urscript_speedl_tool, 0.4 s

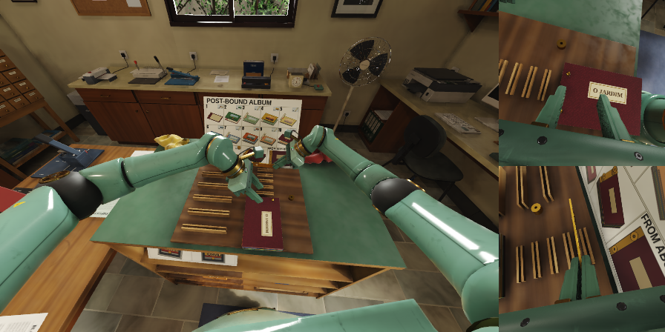R 115 509 500, -65 75 8, 13 1 99, 3. L 31 448 316, 56 82 -6, -8 -2 -100, 45. Base. Head -7 46. Camera 570, 0 72 70, 100 0 0

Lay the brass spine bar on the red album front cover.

speedl(in_tool([0.033, -0.117, -0.041, 0.08, 0.14, 0.68]), a=5) # right
rq_move(254) # right
speedl(in_tool([0.004, -0.001, -0.007, 0.03, -0.01, 0.13]), a=5) # left
rq_move(150) # left
set_base([0.000, 0.000, 0.000])
set_head([0.00, 0.00])
